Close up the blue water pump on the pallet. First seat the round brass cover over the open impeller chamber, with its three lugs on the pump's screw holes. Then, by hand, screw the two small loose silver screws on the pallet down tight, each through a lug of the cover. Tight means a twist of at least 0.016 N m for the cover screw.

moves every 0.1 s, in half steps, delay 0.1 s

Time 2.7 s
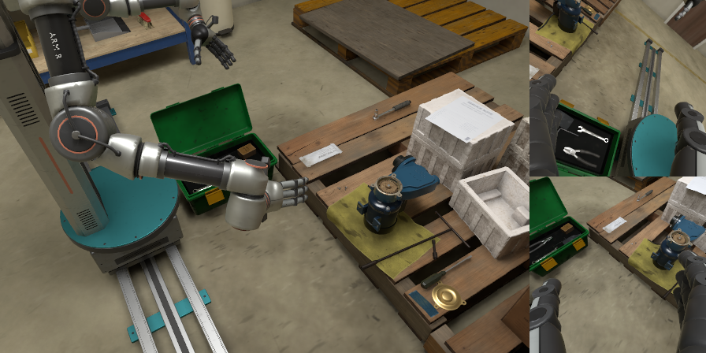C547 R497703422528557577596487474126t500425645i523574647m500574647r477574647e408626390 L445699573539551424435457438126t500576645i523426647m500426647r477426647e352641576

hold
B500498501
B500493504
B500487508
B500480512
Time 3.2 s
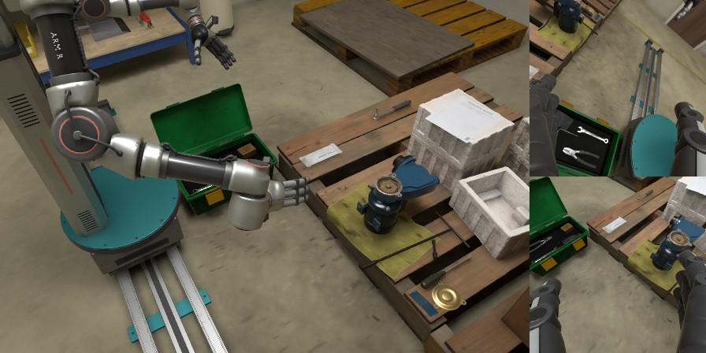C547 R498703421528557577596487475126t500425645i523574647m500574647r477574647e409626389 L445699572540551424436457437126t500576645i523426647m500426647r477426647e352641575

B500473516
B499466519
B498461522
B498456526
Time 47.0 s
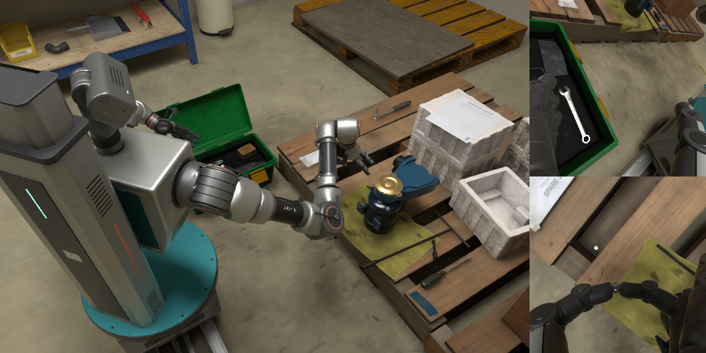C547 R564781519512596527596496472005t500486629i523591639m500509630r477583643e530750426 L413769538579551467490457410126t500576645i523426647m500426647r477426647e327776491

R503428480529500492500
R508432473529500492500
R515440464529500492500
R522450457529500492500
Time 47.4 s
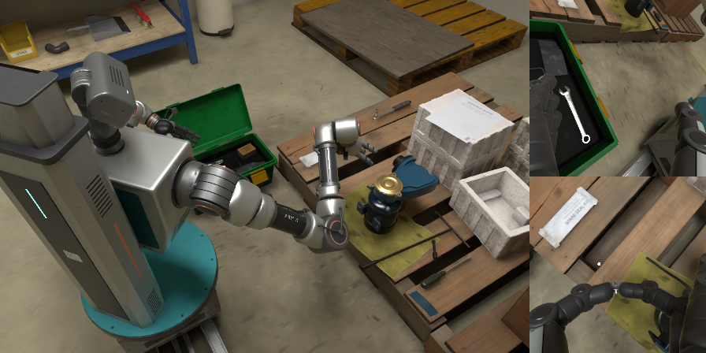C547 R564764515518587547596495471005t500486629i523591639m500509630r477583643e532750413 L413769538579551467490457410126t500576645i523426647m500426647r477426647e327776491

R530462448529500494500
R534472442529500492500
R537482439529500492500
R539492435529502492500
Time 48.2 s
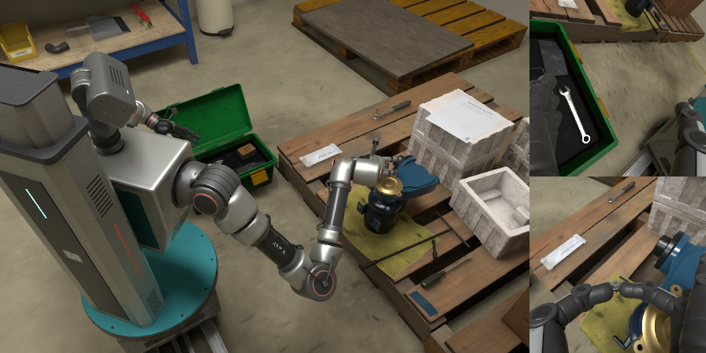C547 R581753489528553580595496469005t500486629i523591639m500509630r477583643e515760380 L413769538579551467491457410126t500576645i523426647m500426647r477426647e326776491

R544506431525502493500
R546506434523500493500
R547508436521500493500
R545514440519502495500
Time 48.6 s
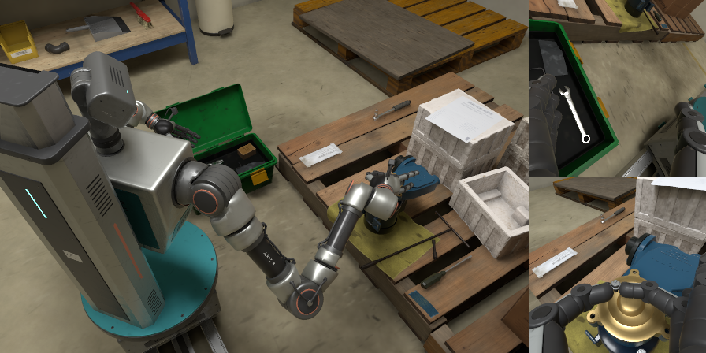C547 R591754474531536588595497468005t500486629i523591639m500509630r477583643e508761372 L413769538579551467491457410126t500576645i523426647m500426647r477426647e327776491

R539518453512502498500
R531518468506500499500
R516512484
hold
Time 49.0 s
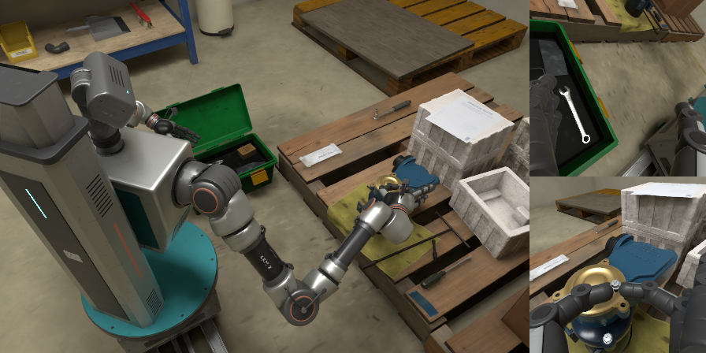C547 R598757465532528591595498468005t500486629i523591639m500509630r477583643e507761370 L413769538579551467491457410126t500576645i523426647m500426647r477426647e327776491

hold
hold
R500508500488500502500
R500514500475500503500
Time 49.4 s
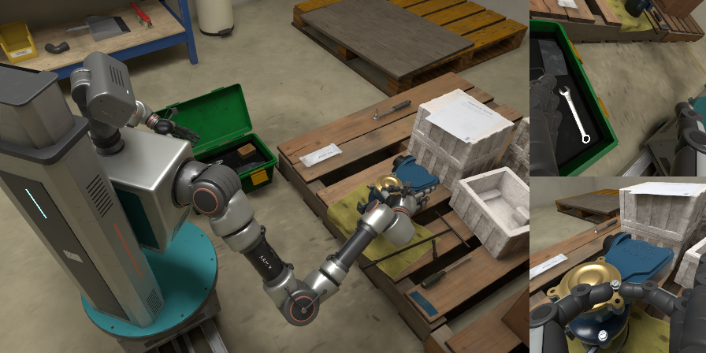C547 R598758465532529590595498468005t500486629i523591639m500509630r477583643e507761370 L413769538579551467490457410126t500576645i523426647m500426647r477426647e327776491

R500514500482500501500
R500512500
R500510500
R500506500
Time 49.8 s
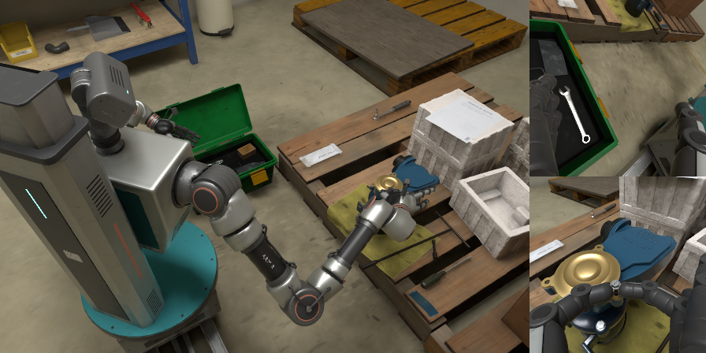C547 R598761465531538587595495468005t500486629i523591639m500509630r477583643e510758369 L413769538579551467490457410126t500576645i523426647m500426647r477426647e327776491

R500504500
hold
hold
R500500500
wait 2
R500502500
hold
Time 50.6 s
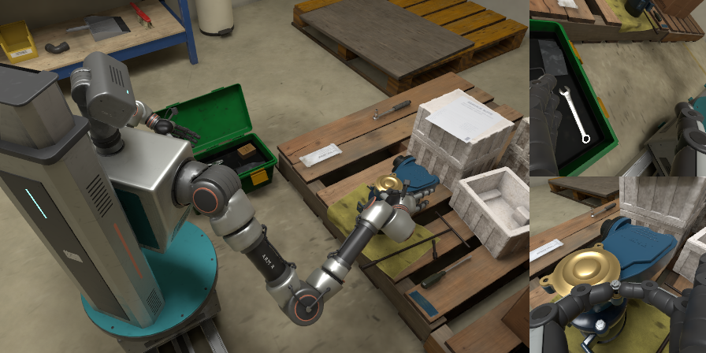C547 R598762465531538587595495468005t500486629i523591639m500509630r477583643e510759369 L413769538579551467490457410126t500576645i523426647m500426647r477426647e327776491

R500502500
R500502500
R500504500
hold
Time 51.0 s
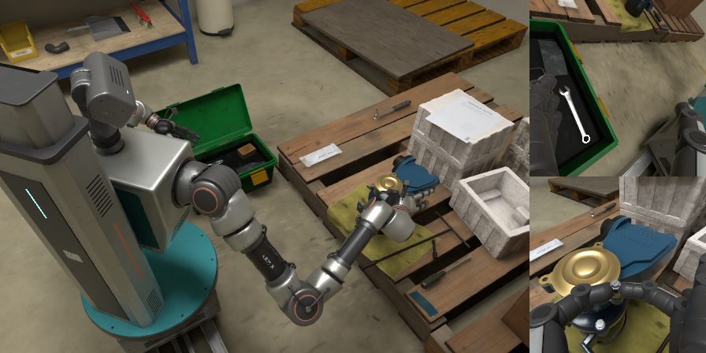C547 R598762465531538587595495468005t500486629i523591639m500509630r477583643e509759369 L413769538579551467490457410126t500576645i523426647m500426647r477426647e327776491

hold
hold
R500502500
hold
R500502500
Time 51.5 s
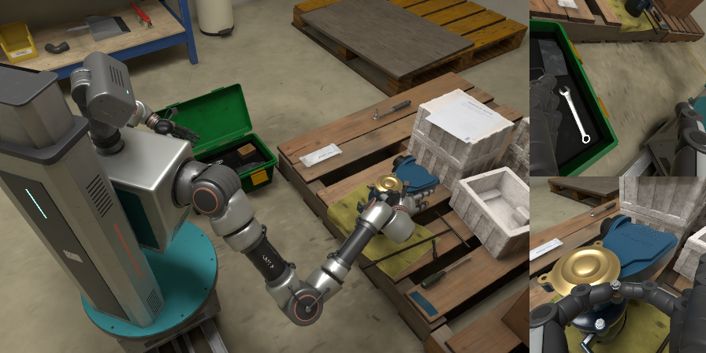C547 R598763465531538587595495468005t500486629i523591639m500509630r477583643e509759369 L413769538579551467490457410126t500576645i523426647m500426647r477426647e327776491

R500502500
hold
hold
hold
R500502500
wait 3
Rt500502499m500498499
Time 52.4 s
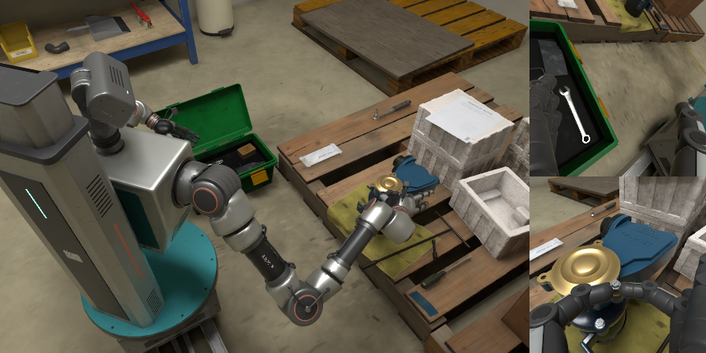C547 R598763465531538587595495468005t500486629i523591639m500509630r477583643e509759369 L413769538579551467490457410126t500576645i523426647m500426647r477426647e327776491

Rt500499500m500499500
Rm500501500
Rt500498500m500502500
Rt500497500m500503500
Rt500496500m500503500
Rt500493501i500505496m500506500r500508495
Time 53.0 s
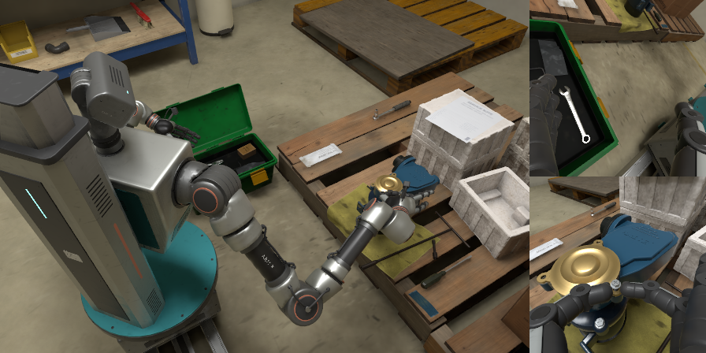C547 R598763464531538587595495468008t500485628i523591639m500511631r477583643e509759369 L413769538579551467490457410126t500576645i523426647m500426647r477426647e327776491

Rt500493501i500506496r500512492
Rt500493501m500504500r500513491
Ri500504496r500512491
Rt500495502i500506494r500509493
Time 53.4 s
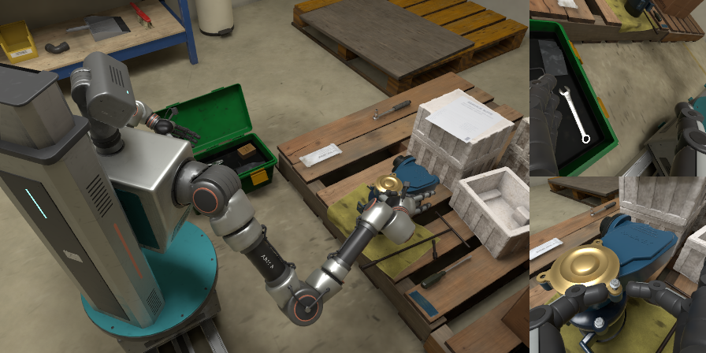C547 R599764464531538587595495468018t500481628i523595636m500516631r477593637e509759369 L413769538579551467490457410126t500576645i523426647m500426647r477426647e327776491

Rt500495502i500507494r500506495
hold
Rt500496503
hold
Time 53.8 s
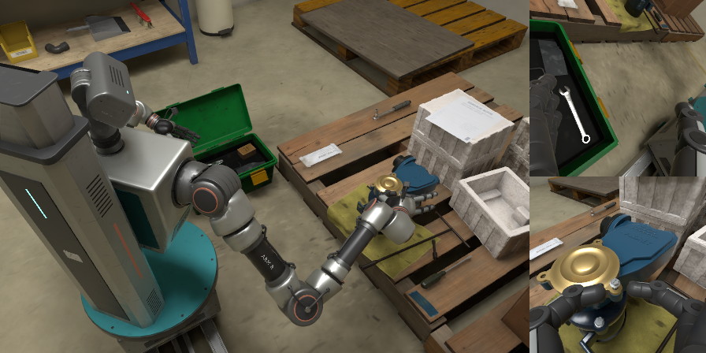C547 R599763464531538587595495468021t500479627i523602629m500517631r477602630e509759369 L413769538579551467490457410126t500576645i523426647m500426647r477426647e327776491

R499500504t500497503
R499496504t500497503
R499490504
R499484504t500498503
R500478500t500503500
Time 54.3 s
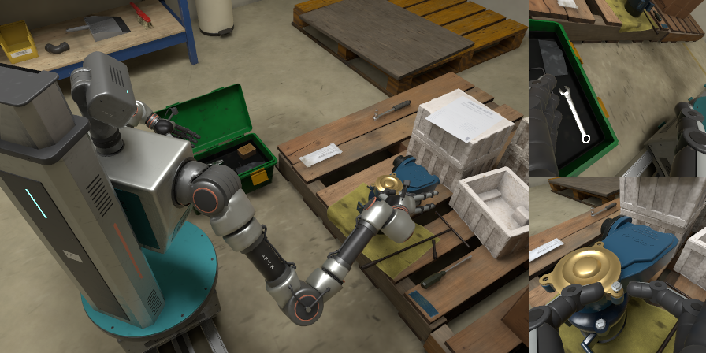C547 R598762465531538587595495468023t500477630i523603629m500517631r477602629e509759369 L413769538579551467491457410126t500576645i523426647m500426647r477426647e327776491

R500472500t500504499
R500478500t500504498
R500490500
hold
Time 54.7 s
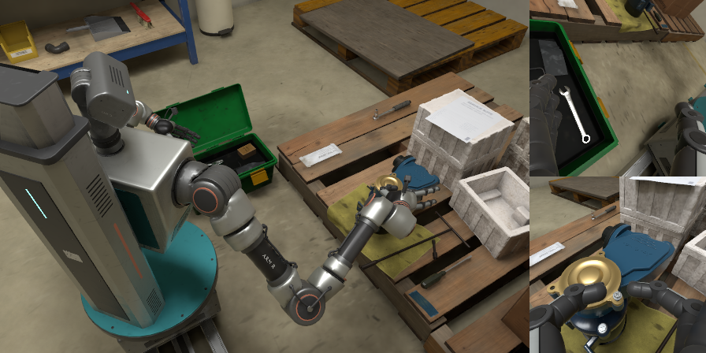C547 R598757465531538587595495468020t500480629i523603629m500517631r477602629e511758368 L413769538579551467490457410126t500576645i523426647m500426647r477426647e327776491

hold
hold
hold
R502500498
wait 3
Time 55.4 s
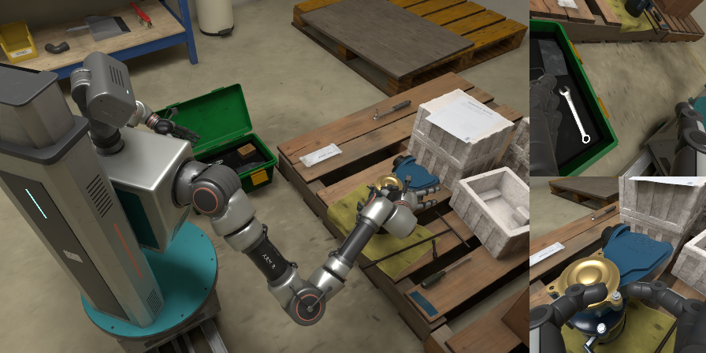C547 R599757464531538587595495468019t500481629i523603629m500517631r477602629e511757368 L413769538579551467490457410126t500576645i523426647m500426647r477426647e327776491

Re497508510
Re490526531
Re485538550
Re484540558
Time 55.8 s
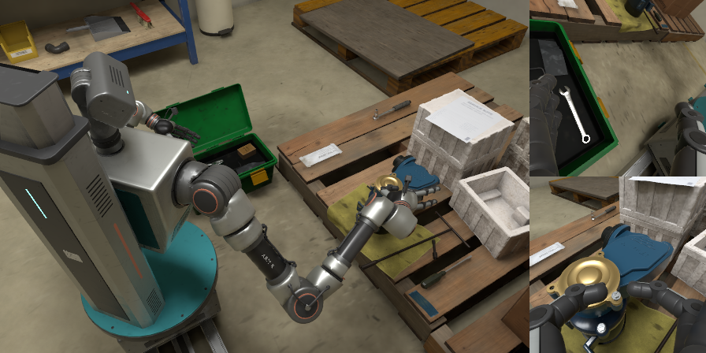C547 R599757464531538587595495468019t500481629i523603629m500517631r477602629e510760371 L413769538579551467491457410126t500576645i523426647m500426647r477426647e327776491

R501498496e486532555
R511490467496500501500e499508520
R523484435490500503500
R530500417468492496500
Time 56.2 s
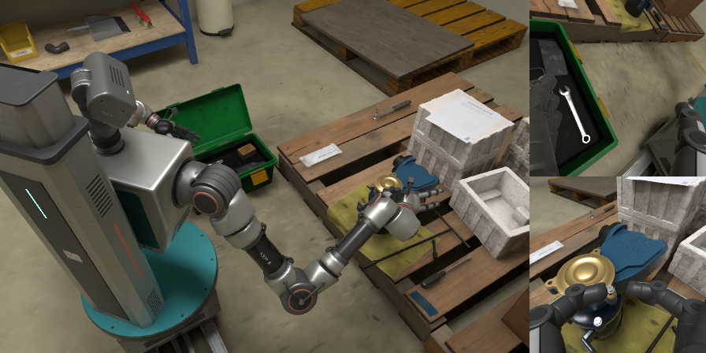C547 R600756459531540586595495468019t500481629i523603629m500517631r477602629e508766381 L413769538579551467490457410126t500576645i523426647m500426647r477426647e327776491

R534524418447480487500
R530536431437468475500
R526538445434456466500
R523538453434446466500
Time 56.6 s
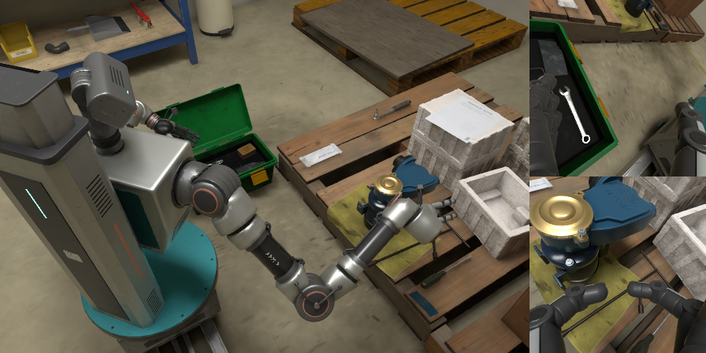C547 R607763441524570567595470499019t500481629i523603629m500517631r477602629e520749367 L413769538579551467490457410126t500576645i523426647m500426647r477426647e327776491

R522536457438440469500
R520536460443434474500
R517536462446430478500
R519538464450428481500
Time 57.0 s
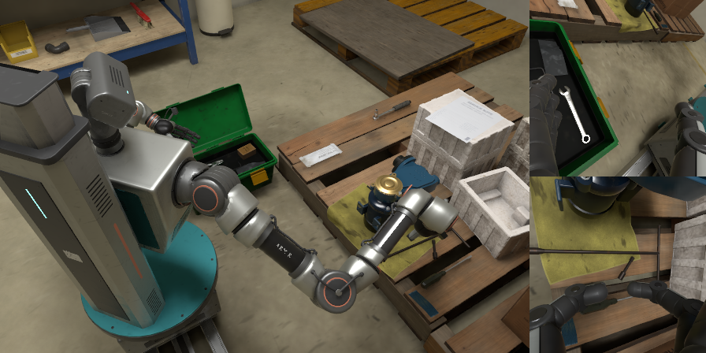C547 R612772432513590541573463558019t500481629i523603629m500517631r477602629e531733365 L413769538579551467490457410126t500576645i523426647m500426647r477426647e327776491

R519540464452424485500
R519540466455420492500
R519542466460420496500
R517548468466420499500e543434540
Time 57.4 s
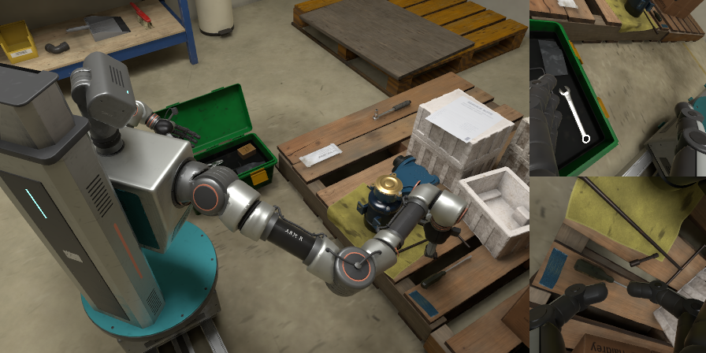C547 R615780425505598517530483594019t500481629i523603629m500517631r477602629e538722368 L413769538579551467490457410126t500576645i523426647m500426647r477426647e327776491

R517552466471418502500e538442546
R521558463482418501500e520482541
R521568463492420499500e506526531
R516568470498444500500
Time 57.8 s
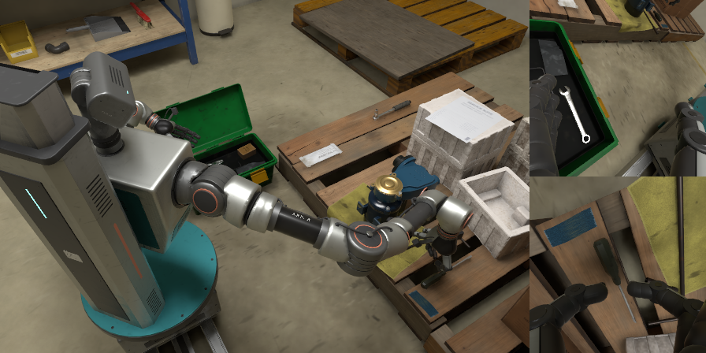C547 R619792416500600500469500595019t500481629i523603629m500517631r477602629e545711377 L413769538579551467490457410126t500576645i523426647m500426647r477426647e327776491

R511554479500472498500
R506532489500488498500
R501514496
hold
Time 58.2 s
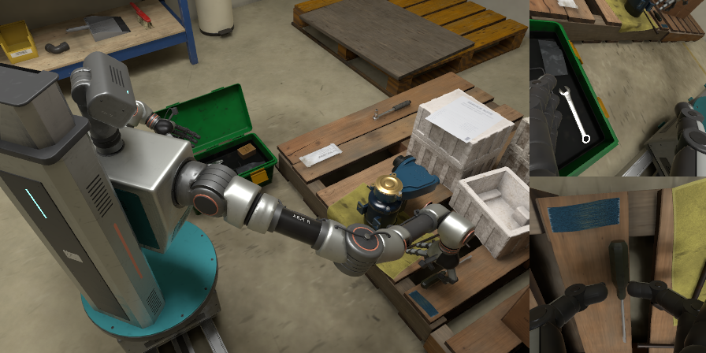C547 R621801412500600500450500587019t500481629i523603629m500517631r477602629e544719382 L413769538579551467491457410126t500576645i523426647m500426647r477426647e327776491

hold
hold
Rt500495506i500497503m500506505r500497503
Rt500481515i500488509m500522515r500489509
Rt500459518i500478514m500542517r500479514
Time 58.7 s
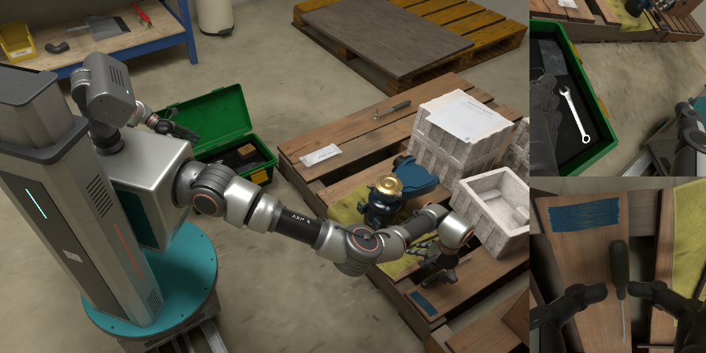C547 R621802412500600500450500587025t500478632i523601630m500521634r477601631e544719382 L413769538579551467490457410126t500576645i523426647m500426647r477426647e327776491

Rt500453511i500479513m500546510r500479513
Ri500483509m500530502r500482509
Rt500481498m500514499
Rt500490497m500508498
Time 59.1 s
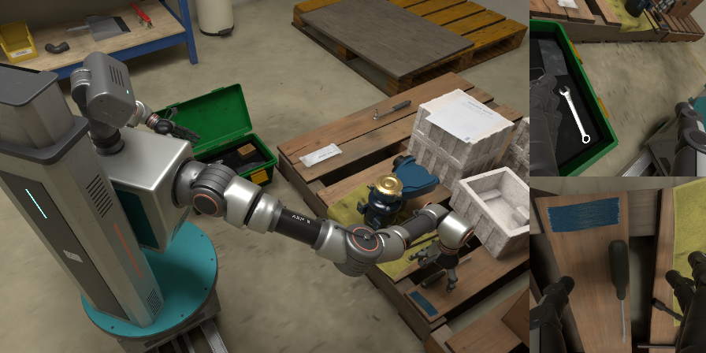C547 R621802412500600500450500587119t500432647i523578645m500568648r477577645e544719382 L413769538579551467490457410126t500576645i523426647m500426647r477426647e327776491

hold
Rt500499498i500497500m500501498r500497500
R500510500t500506499i500491500m500493499r500492500
R500520502500502500500t500511500i500488500m500489500r500488500
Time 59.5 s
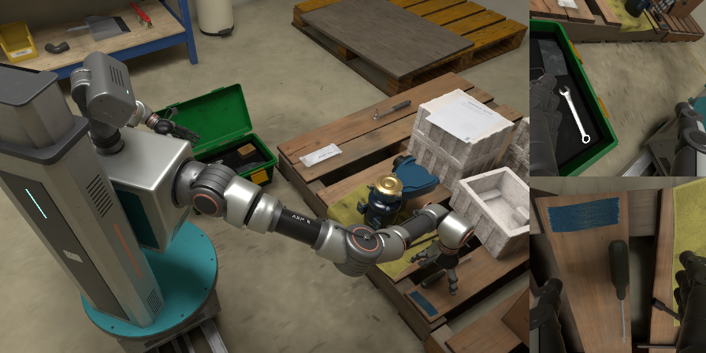C547 R621802412501600500450500587126t500427645i523572647m500572647r477572647e544720382 L413769538579551467490457410126t500576645i523426647m500426647r477426647e327776491

R498526502t500511500i500489500m500488500r500488500
R498528502t500509500i500489500m500489500r500489500
R500526502500502500500t500507500i500489500m500489500r500489500
R500526502t500505500i500489500m500489500r500488500
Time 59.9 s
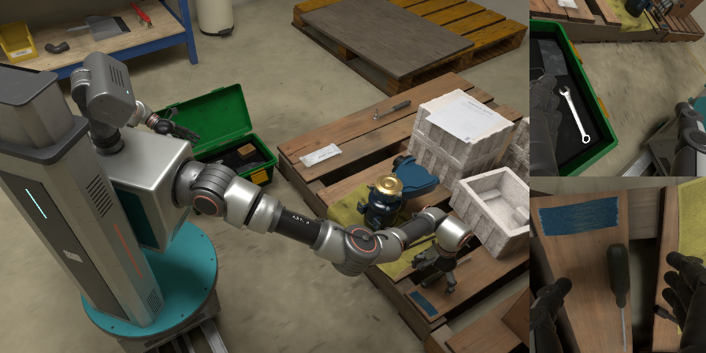C547 R621807413500600500451500587100t500439646i523557647m500557647r477557647e544724385 L413769538579551467490457410126t500576645i523426647m500426647r477426647e327776491

R500520502500500500500t500506500i500489500m500488500r500489500
R500516500t500507499i500489500m500489500r500488500
R500510500t500508499i500489500m500488500r500488500
R500504500t500509499i500488500m500488500r500488500
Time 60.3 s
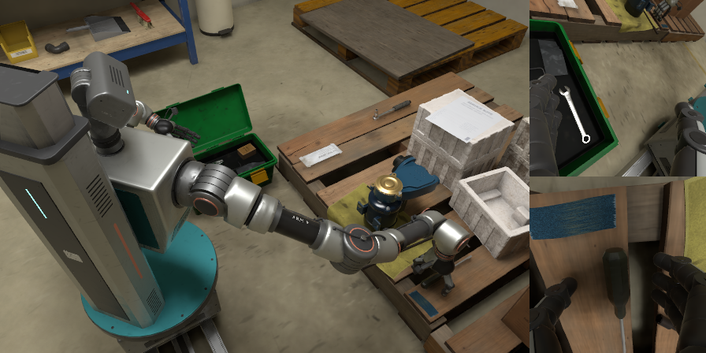C547 R621811413500600500452500588082t500445646i523545647m500545647r477545647e543726387 L413769538579551467490457410126t500576645i523426647m500426647r477426647e327776491

Rt500510500i500489500m500489500r500494500
Rt500510500i500495500m500495500r500495500
Rt500510500i500496500m500497500r500496500
Rt500511500m500498500
